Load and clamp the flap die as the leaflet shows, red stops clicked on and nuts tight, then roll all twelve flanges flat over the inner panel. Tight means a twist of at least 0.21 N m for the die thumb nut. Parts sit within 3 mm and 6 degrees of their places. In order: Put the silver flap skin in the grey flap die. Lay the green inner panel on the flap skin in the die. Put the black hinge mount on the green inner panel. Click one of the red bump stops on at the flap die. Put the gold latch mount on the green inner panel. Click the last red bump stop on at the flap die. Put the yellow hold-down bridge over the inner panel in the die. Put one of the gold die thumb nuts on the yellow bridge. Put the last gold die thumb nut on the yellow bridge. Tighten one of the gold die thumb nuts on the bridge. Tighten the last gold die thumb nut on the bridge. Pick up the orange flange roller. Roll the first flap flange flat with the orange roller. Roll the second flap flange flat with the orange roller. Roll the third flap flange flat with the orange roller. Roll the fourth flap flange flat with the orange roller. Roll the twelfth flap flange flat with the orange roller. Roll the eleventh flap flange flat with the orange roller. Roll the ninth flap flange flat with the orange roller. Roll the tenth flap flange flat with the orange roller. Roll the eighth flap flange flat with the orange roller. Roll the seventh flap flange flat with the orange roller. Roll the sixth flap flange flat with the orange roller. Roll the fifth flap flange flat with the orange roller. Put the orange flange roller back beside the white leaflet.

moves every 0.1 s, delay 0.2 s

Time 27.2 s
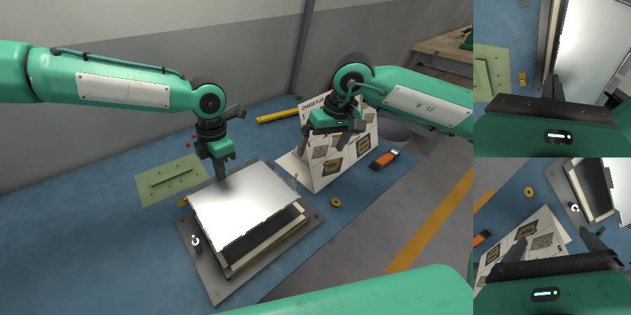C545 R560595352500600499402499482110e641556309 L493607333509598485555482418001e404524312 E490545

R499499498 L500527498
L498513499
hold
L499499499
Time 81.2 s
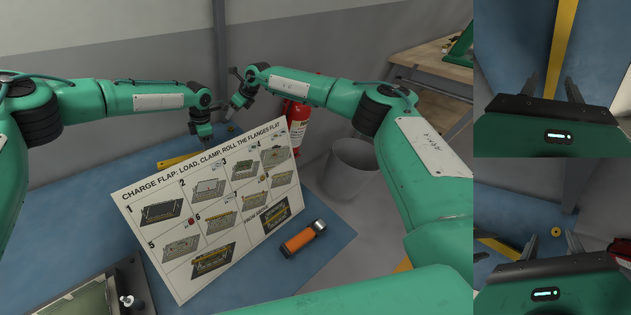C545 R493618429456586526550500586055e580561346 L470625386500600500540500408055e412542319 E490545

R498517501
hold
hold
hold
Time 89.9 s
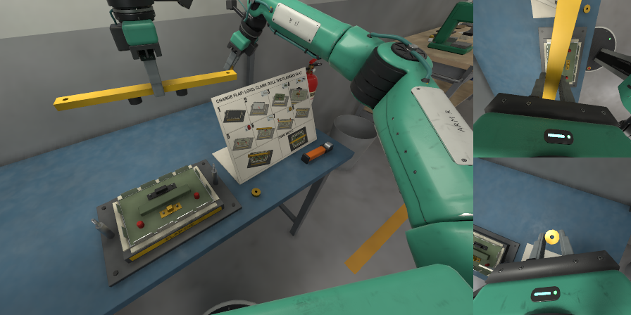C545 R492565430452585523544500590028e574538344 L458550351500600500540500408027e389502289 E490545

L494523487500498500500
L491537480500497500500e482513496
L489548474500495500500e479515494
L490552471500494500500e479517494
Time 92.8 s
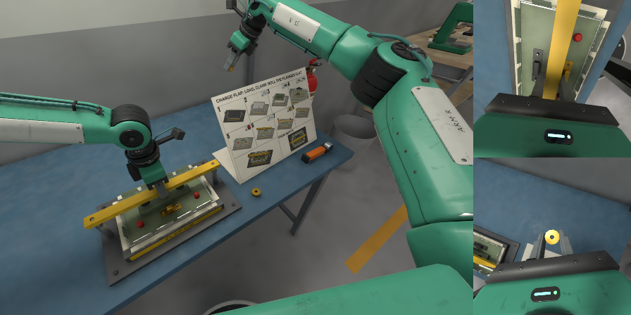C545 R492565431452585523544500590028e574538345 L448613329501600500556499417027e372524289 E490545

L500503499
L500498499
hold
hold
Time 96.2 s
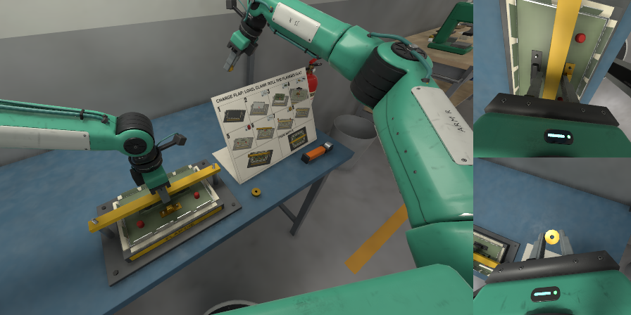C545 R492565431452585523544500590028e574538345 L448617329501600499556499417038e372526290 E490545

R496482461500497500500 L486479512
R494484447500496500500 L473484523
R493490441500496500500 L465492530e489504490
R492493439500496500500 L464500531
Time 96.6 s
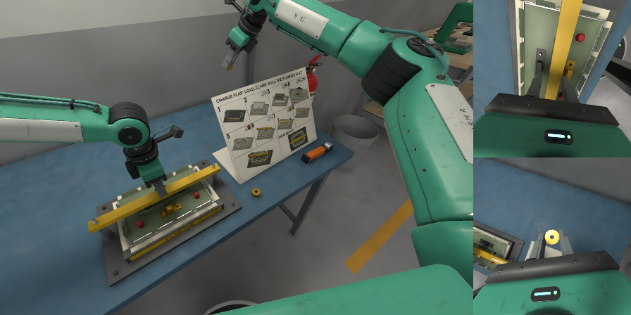C545 R491560419452585523542500591028e584534342 L444610332501600500556499417038e368525286 E490545

R492496438499495500500 L471503526501500501500
R492498438499495500500 L480504517
R492501439499495500500e516496493 L490502508
R492506440499494500500e513497494
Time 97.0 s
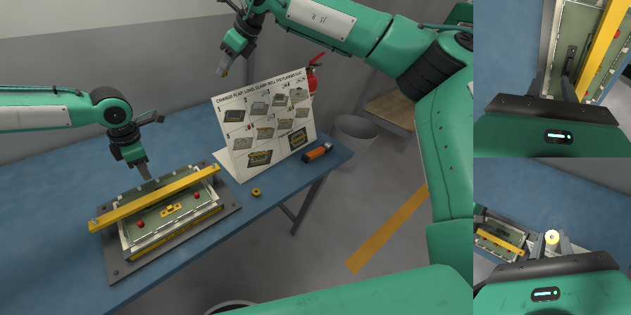C545 R488558394451585520536499593028e596532338 L431610344500600500556500417038e366528284 E490545

R492516442499494500500e511502496 L500499499
R493526446500495500500
R494537454500495500500
R495546461499495500500
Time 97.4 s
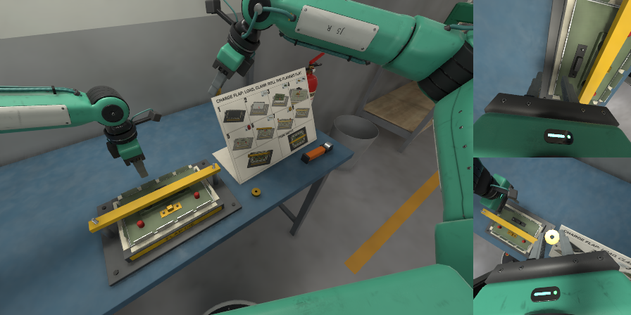C545 R484562369449585516529499596028e601532336 L429610346500600500556500417038e365528284 E490545

R497553470499495500500
R499555479500496501500e502525504
R499552487500497501500e501523504
R499546492500497500500e499521504 L501499499
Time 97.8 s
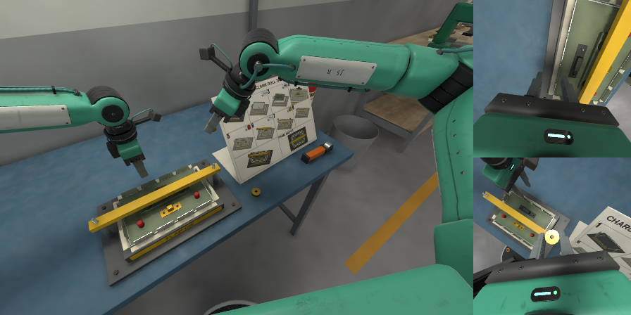C545 R483583355448585512523499597028e604541337 L429610346500600500556500417038e365528284 E490545

R499535495
R499524498
R500512499
hold
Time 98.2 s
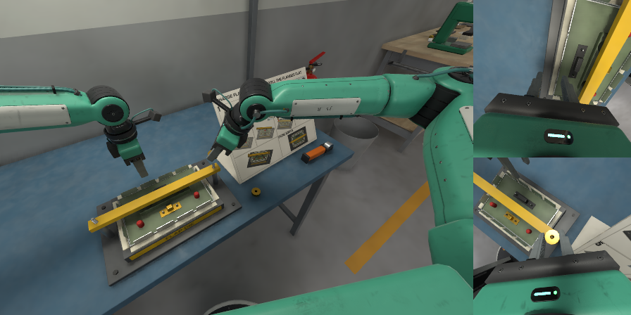C545 R482600352448585511519500598028e603548339 L429610346500600500556500417038e365528284 E490545

hold
hold
R500500500
R499502501
R499504500501500500500
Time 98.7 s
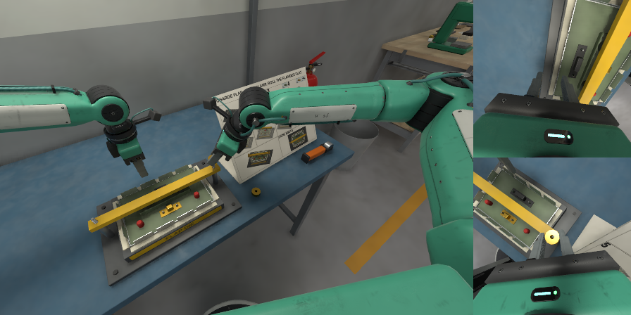C545 R482602352448585511519499598028e603549339 L429610346500600500556500417038e365528284 E490545

R500504499
R500504499
R500504499
R500504499
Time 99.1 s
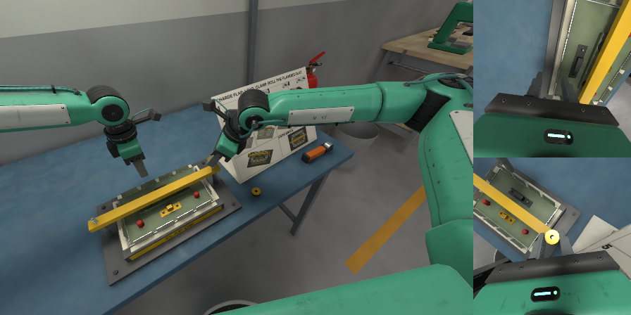C545 R482604352448585512519499598028e603550339 L429610346500600500556500417038e365528284 E490545

R500504499
R499506499
R499504499
R499504499
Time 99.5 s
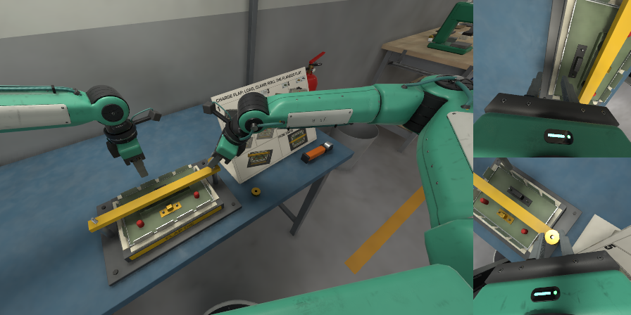C545 R481606352448585511519499598028e602551339 L429610346500600500556500417038e365528284 E490545

R499504499
R500503499
R499501499500500501500
R499499499
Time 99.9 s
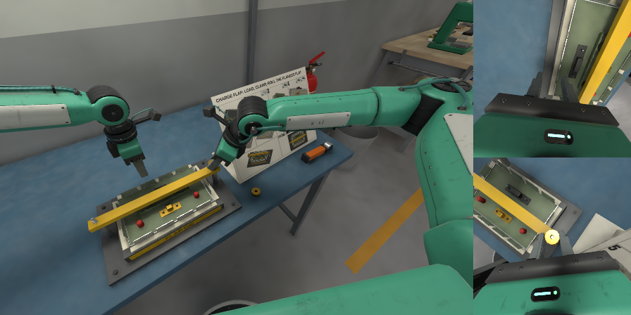C545 R482608352448585511519499598028e602552339 L429610346500600500556500417038e365528284 E490545

hold
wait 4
R499499499500500501514
R499499499500500501512
hold
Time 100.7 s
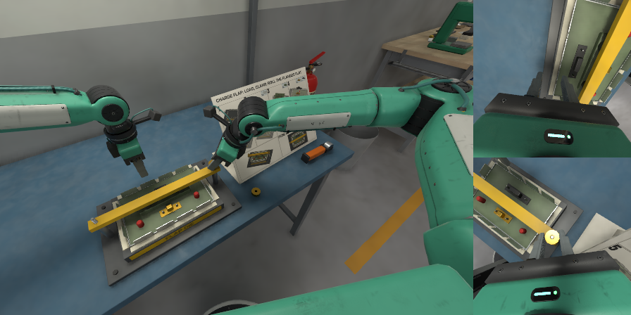C545 R482608352448585511520499598029e602552339 L429610346500600500556500417038e365528284 E490545

R500499499
R504494499 L508498498500499500517
R511484498500500499500 L521496498
R523475503500500496500 L537493497500497500500
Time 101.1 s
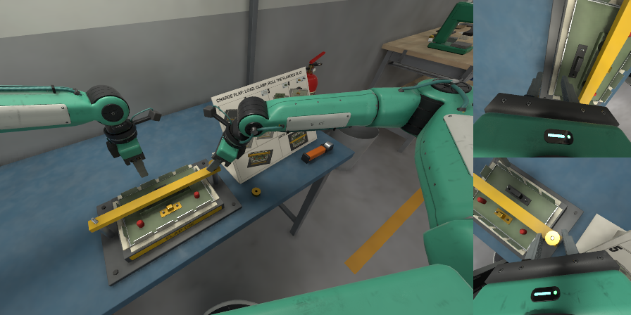C545 R481608352447584511520499598040e603552339 L429610346500600500556500417038e366528284 E490545

R536471513499500492500 L551489496500495500500e531488526
R544472523498500489500 L559487496500494500500e538485529
R548474528497500487500 L561488498500494500500e542487530
R548475529496500485500 L561490498500493500500e544490529
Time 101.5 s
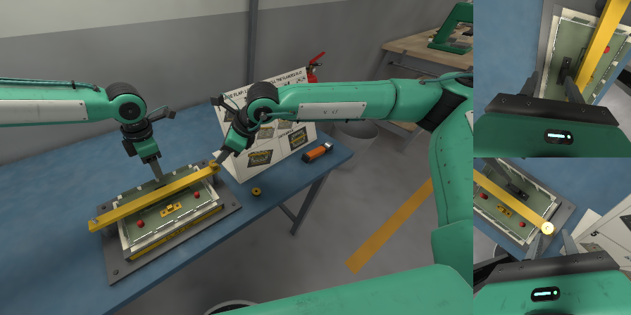C545 R493598356454588511520499598040e611545335 L446607345500600500561500420055e377523294 E490545

R548476529496500484500 L561490497500492500500e546492527
R548475528497500484500 L561491495500492499500e548492524
R549474528497500484500 L561492494500492499500e549493521
R548474528497500484500 L562495494501492499500e552496520
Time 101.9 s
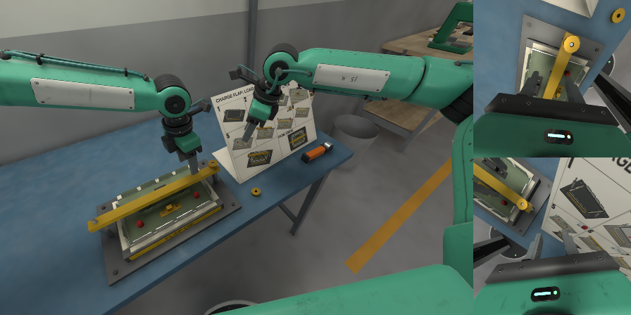C545 R513588369474596506519500598040e614538331 L472603344499600500569500427055e397518305 E490545

R547475528497500486500 L562500494501492500500e554500519
R540478525498500489500 L560511495500493500500e555506518
R529484518499500492500 L555524497500493499500e552515518
R516490511500500495500 L543537498500494499500e544522516
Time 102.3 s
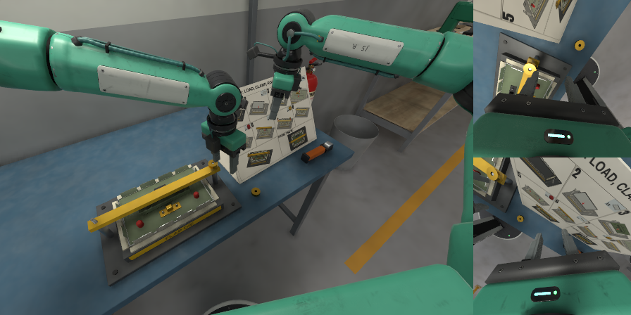C545 R533578381493600501519500598040e614532329 L499602343499600500577501436055e420517314 E490545

R506495504500500497500 L528547498501495499500e533527514
L515547498501496499500e522527511
L506537498
L501523499
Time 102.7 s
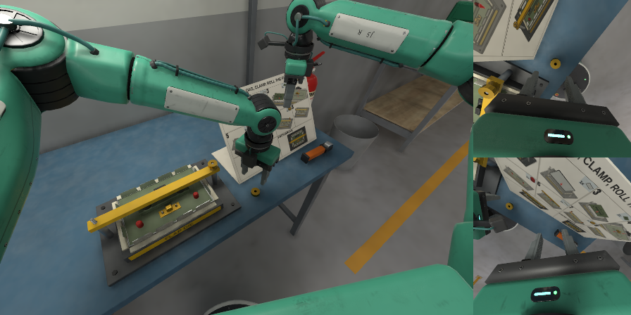C545 R539574385499600500519500598040e612531329 L515619342499600500582500443055e435527319 E490545

L499510498
L498502499500499500500
hold
L499499499
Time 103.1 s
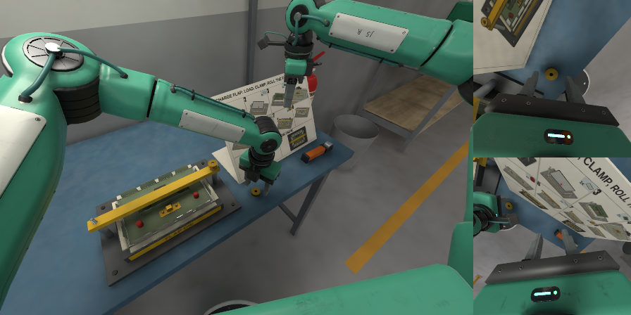C545 R539574385499600501519500598040e613531329 L517627342500600500583500444055e436531320 E490545

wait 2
R497500499 L499498498
hold
R498499499
hold
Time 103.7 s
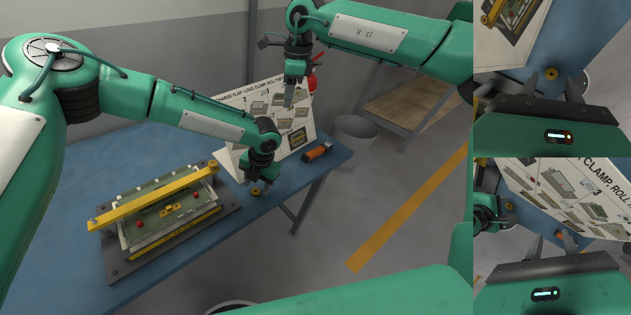C545 R538575385499600501519500598040e612531329 L516627342500600500583500445055e436530320 E490545

hold
L498506500500507499500
L498512501500512499500
L498515501500511500500
L499514500501507500500
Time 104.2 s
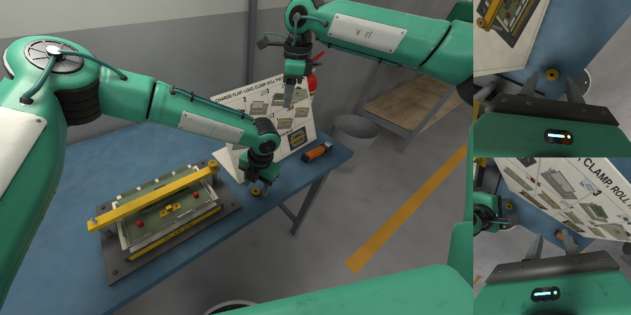C545 R538575386499600501519499598040e612531330 L516630342501600500578499437055e435533321 E490545

L500509498
L499503498
Le502500500
L499499499500500500460
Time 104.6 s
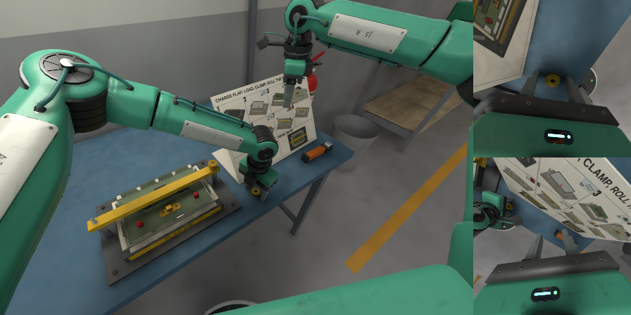C545 R538575385499600501519500598040e612531329 L516634342500600500574500433055e436536322 E490545

L500499499500500500460
L499499499500500500460
L499499499500500500466
hold
